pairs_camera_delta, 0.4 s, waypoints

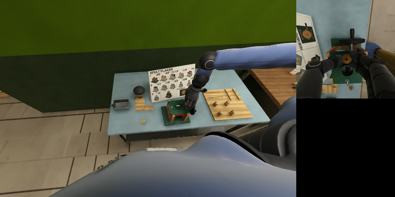R 292 32 818, 1 54 84, 4 84 -54, 17, tips 0 -20 177, 15 19 177, -15 20 177. Base. Camera 887, 0 -54 -84

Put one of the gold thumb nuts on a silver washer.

position x=+1 y=+2 z=+2 rotation rx=+0.3 ry=+14.7 rz=+22.7 grip=-15 thumb thumb_x=+0 thumb_y=+8 thumb_z=-3 index index_x=+0 index_y=-6 index_z=-2 middle middle_x=+0 middle_y=-6 middle_z=-2 | base forward=+0 left=+0 turn_left=+0.0
